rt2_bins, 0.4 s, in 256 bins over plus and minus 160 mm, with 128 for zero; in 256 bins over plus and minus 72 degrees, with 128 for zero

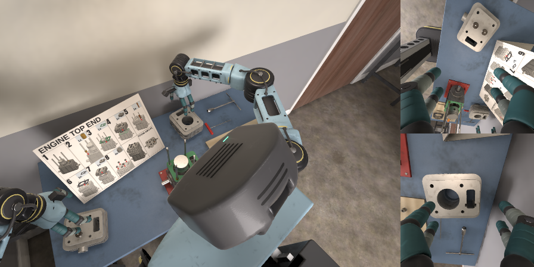R 576 -278 162, 0 0 -100, 100 -5 0, 99, tips 18 -58 131, 19 57 131, -19 58 131, -19 -58 131. L 363 273 283, 3 -20 -98, 99 14 0, 82, tips 19 49 131, 19 -49 131, -19 -49 131, -19 49 131. Base. Camera 51 108 923, 38 -38 -84, -64 -76 6

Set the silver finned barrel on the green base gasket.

0 128 129 110 128 128 128 64 128 135 129 128 116 130 128 116 130 128 140 130 128 128 128 128 128 128 67 128 128 128 128 128 128 128 128 128 128 128 128 128 128 128
